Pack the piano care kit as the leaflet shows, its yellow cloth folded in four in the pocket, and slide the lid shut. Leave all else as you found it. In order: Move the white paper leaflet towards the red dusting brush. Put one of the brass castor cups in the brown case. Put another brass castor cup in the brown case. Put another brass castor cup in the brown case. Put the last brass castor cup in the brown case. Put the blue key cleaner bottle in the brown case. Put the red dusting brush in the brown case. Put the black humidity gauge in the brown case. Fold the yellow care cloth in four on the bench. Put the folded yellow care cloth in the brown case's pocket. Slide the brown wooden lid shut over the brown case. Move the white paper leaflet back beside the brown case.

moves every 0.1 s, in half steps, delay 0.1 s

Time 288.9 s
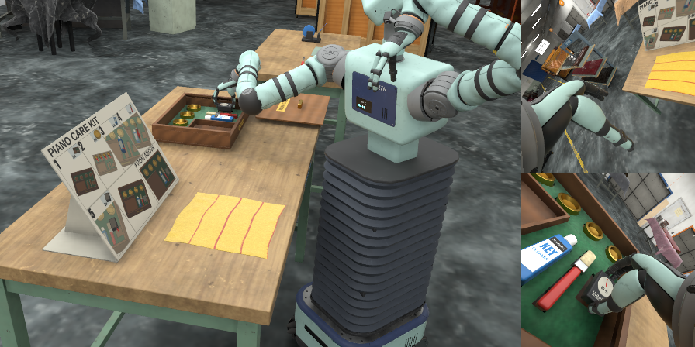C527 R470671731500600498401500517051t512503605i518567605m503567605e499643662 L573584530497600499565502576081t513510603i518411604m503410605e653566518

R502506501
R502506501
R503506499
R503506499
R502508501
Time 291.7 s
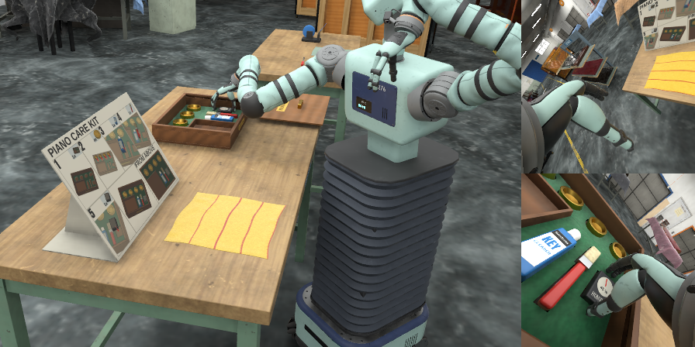C527 R470674731500600498401500517068t513499605i518579605m503579605e500645662 L573584530497600499565502576081t513510603i518411604m503410605e653566518

R502466501
R501456503
R500448500
R501442498
R502442496
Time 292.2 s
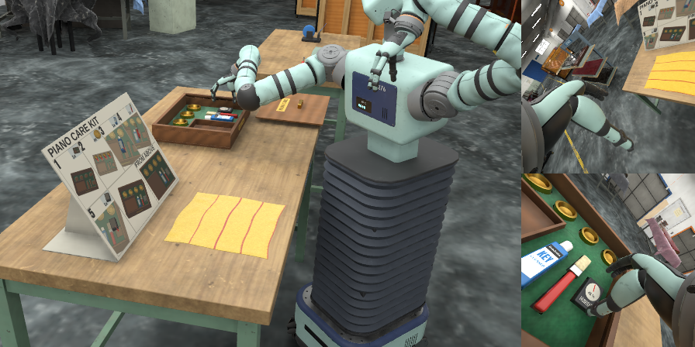C527 R470664730500600498401500517068t513499605i518579605m503579605e497638662 L573584530497600499565502576081t513510603i518411604m503410605e653566518

R500442496500498500500
R499444488500494500500
R499448484500492500500
R498450481500490500500
R496448478500488500500
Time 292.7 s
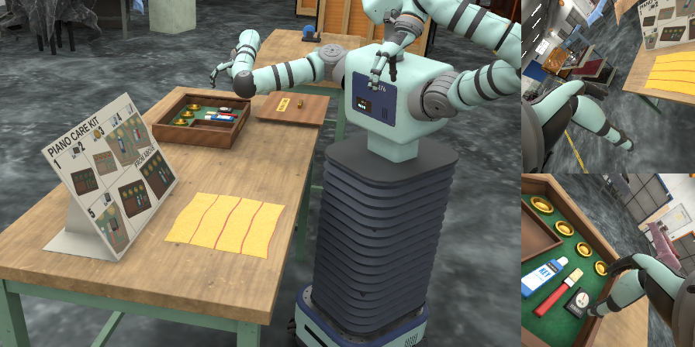C527 R469649727500600499401500512068t513499605i518579605m503579605e493627661 L573584530498600499565502576081t513510603i518411604m503410605e653566518

R496448473500488500500
R496448473500488500500
R497452474500488500500
R498456477498490499500
R497466483498494499500
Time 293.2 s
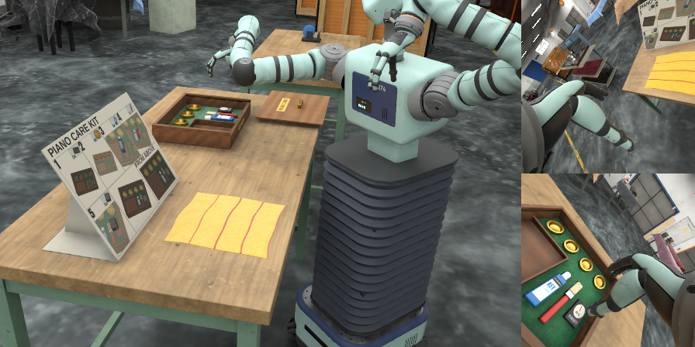C527 R468636720500600499400500501068t513499605i518579605m503579605e492616657 L573584530498600499565502576081t513510603i518411604m503410605e653566518

R498478490500496500500
R500488496
hold
hold
hold
B501504497
